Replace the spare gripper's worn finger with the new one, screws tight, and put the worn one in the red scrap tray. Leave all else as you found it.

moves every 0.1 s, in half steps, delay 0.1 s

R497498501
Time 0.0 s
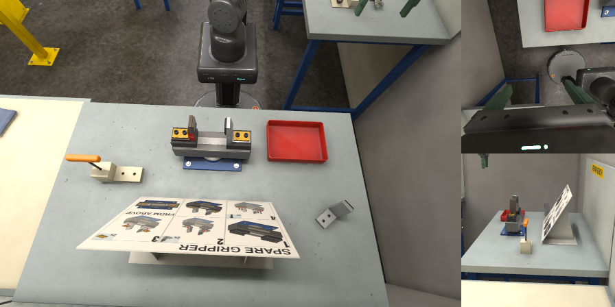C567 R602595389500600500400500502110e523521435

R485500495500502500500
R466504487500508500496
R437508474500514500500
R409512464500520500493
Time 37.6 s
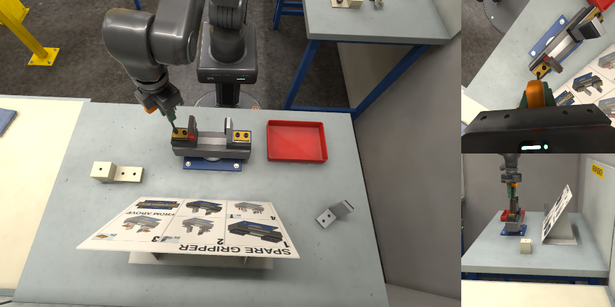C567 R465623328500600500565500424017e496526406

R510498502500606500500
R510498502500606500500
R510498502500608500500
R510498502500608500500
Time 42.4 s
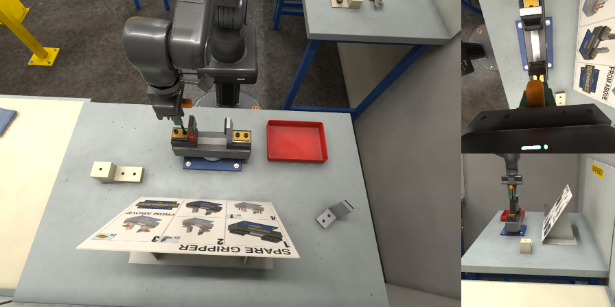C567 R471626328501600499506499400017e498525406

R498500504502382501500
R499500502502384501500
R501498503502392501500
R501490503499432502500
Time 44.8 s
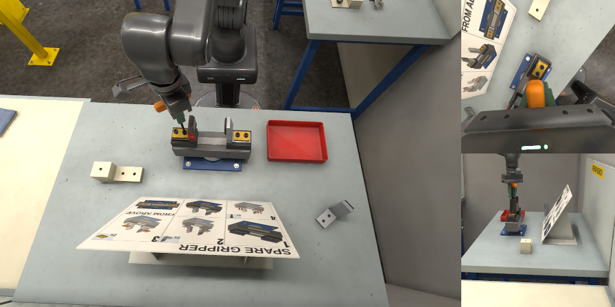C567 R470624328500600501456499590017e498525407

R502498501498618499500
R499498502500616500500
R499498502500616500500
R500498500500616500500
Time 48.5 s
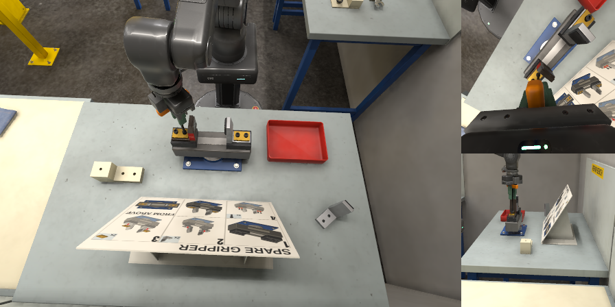C567 R471626328500600500575500434017e498525406

R499482502502484501500
R501482503500546500500
R501492503500594500500
R499498502500614500500
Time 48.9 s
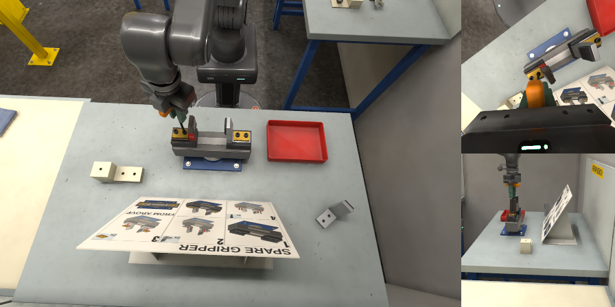C567 R471624328500600500584500445017e498525407

R499498502500616500500
R501498503500616500500
R501498503500618500500
R502498501500618500500
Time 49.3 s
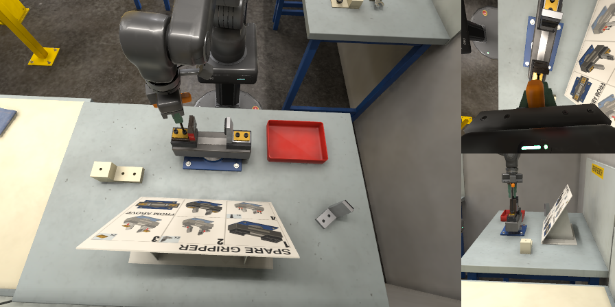C567 R471624328500600500511500401017e498525407

R502498501500616500500
R503498503502616501500
R503500503502616501500
R502500501500618500500
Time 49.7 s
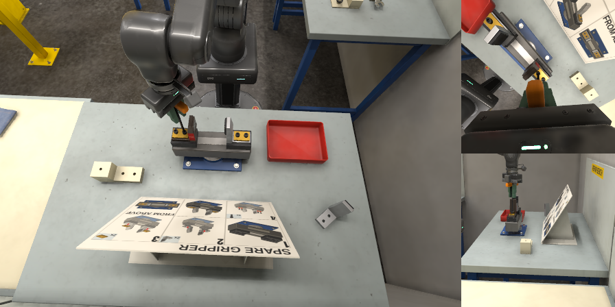C567 R471624328500600500429500429017e498525407

R501498503500618500500
R499498502500616500500
R499498502500616500500
R499498502500618500500
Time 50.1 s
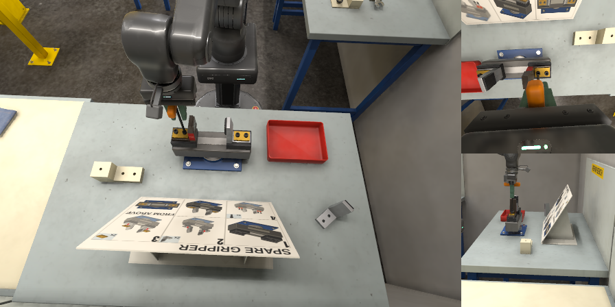C567 R471624328500600501401500511017e498525407

R502498501500618500500
R502500501499616502500
R502500501499616502500
R501498503498618499500
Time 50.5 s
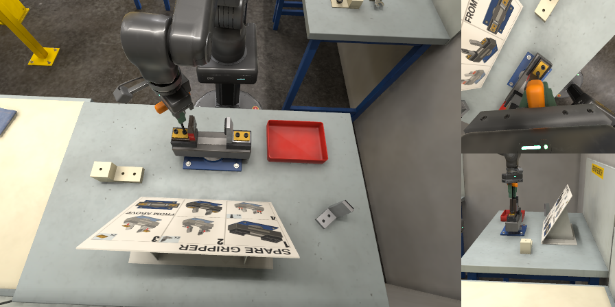C567 R471624328500600501447499585017e498525407

R499498502498618499500
R499498502500616500500
R500498500500616500500
R499498502500616500500
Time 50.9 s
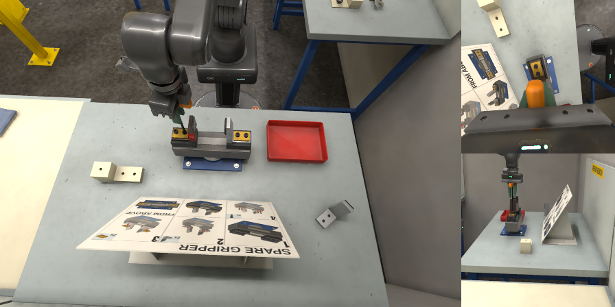C567 R471624328500600500533500594017e498525407

R498500504500608500500
R501508503500568500500
R501516503500524500500
hold
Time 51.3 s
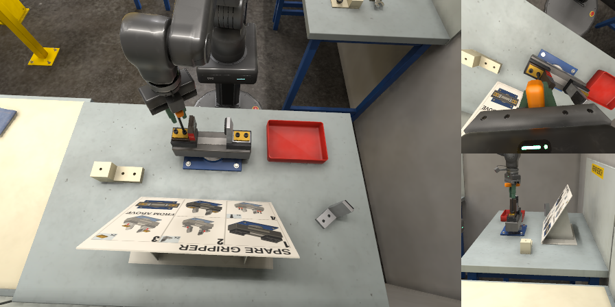C567 R471625328500600500588500548017e498525406

R501502503
hold
hold
R501500503500450500500
R501500503500400500500
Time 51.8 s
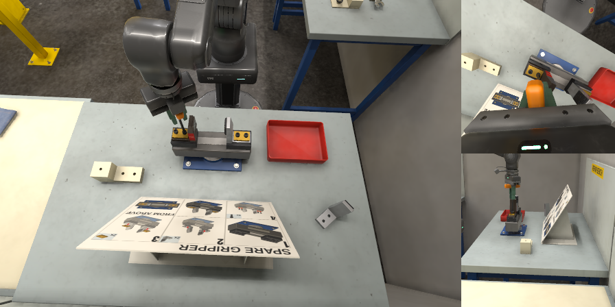C567 R471626328500600500588500547017e498526406

R501500503500384500500
R501500503500384500500
R501500503500384500500
R501500503502384501500
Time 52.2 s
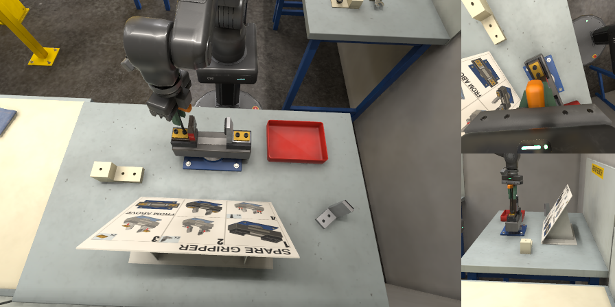C567 R471626328500600500526500596017e498525406

R501500503502382501500
R501500503500382500500
R501500503500384500500
R501500503502384501500
